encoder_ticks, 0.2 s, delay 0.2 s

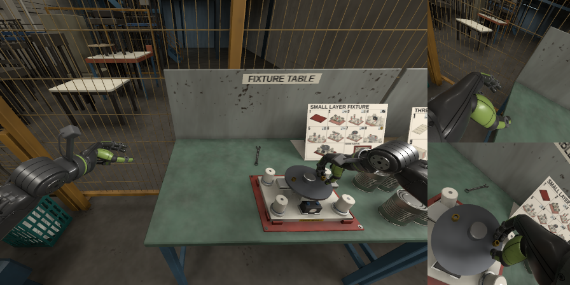R joints 31 71 -23 106 63 -69 23, 488 -411 140, 0 -1 -100, 100 1 0, 21, tips 15 29 124, 24 64 125, 6 66 125, -10 40 62, -21 40 56. L joints 14 63 -4 125 42 -59 100, 516 303 234, 55 -61 -57, -74 -67 0, 63, tips 15 -8 124, 24 -86 126, 6 -86 125, -10 -40 66, -21 -39 59. Torso joints 439. Base. Camera 108 -1 583, 80 0 -59, 0 -100 0
2404,2860,1786,3248,2762,1262,2306,21,15,29,124,24,64,125,6,66,125,-10,40,62,-21,40,56,2211,2766,2001,3467,2531,1379,3185,63,15,-8,124,24,-86,126,6,-86,125,-10,-40,66,-21,-39,59,439,0,0,2048

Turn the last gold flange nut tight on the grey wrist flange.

2490,2806,1780,3032,3098,1185,1624,6,15,38,125,24,55,126,6,59,125,-10,40,66,-22,39,59,2212,2765,2001,3466,2531,1378,3184,64,15,-8,124,24,-86,126,6,-85,125,-10,-40,66,-21,-39,59,439,0,0,2048
